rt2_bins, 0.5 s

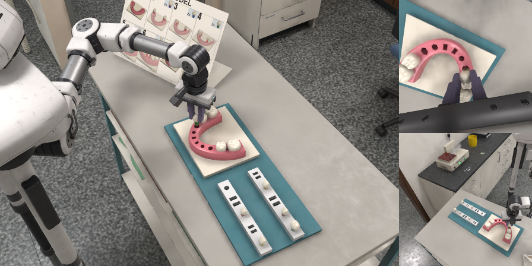R 639 -126 100, 1 0 -100, -33 94 0, 20. Base. Camera -6 -826 1121, 45 48 -76, 72 -70 -1

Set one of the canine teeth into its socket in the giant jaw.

0 128 128 119 128 128 128 216 128 128 128
